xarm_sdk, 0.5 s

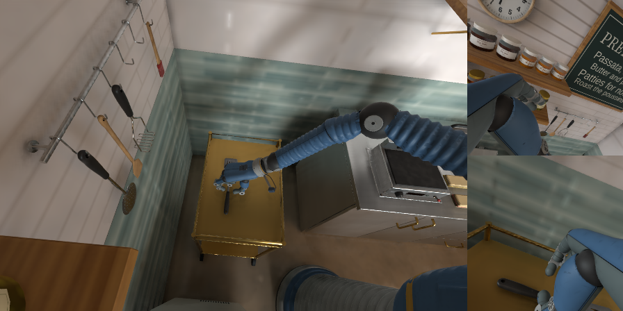R 758 -545 916, 18 19 -97, 98 -8 16, 20, tips 29 43 176, 31 107 178, 11 70 120, -18 64 106. L 591 71 2010, 10 -84 -53, -99 -15 5, 154, tips 26 17 196, 37 -167 199, 7 -168 200, -22 -169 194. Camera 786 -145 1974, -3 -50 -86, -99 -8 8
right.set_servo_cartesian([758.5, -544.6, 916.2, 170.4, -11.6, 87.4])
right.set_gripper_position(112)
right.move_thumb(29.1, 42.6, 176.3)
right.move_index(30.8, 107.3, 178.3)
right.move_middle(11.0, 70.1, 119.8)
right.move_ring(-18.5, 64.4, 106.3)
left.set_servo_cartesian([590.6, 71.4, 2009.7, 174.8, -57.6, -76.8])
left.set_gripper_position(850)
left.move_thumb(26.5, 17.3, 196.4)
left.move_index(37.1, -167.0, 198.5)
left.move_middle(7.0, -167.7, 199.6)
left.move_ring(-22.1, -168.6, 193.7)

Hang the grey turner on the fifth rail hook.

right.set_servo_cartesian([762.5, -542.0, 883.8, 178.5, -13.6, 85.4])
right.set_gripper_position(113)
right.move_thumb(29.0, 42.8, 176.3)
right.move_index(30.6, 107.6, 178.1)
right.move_middle(11.0, 70.2, 119.7)
right.move_ring(-18.5, 64.4, 106.4)
left.set_servo_cartesian([591.0, 71.4, 2009.6, 174.8, -57.7, -76.8])
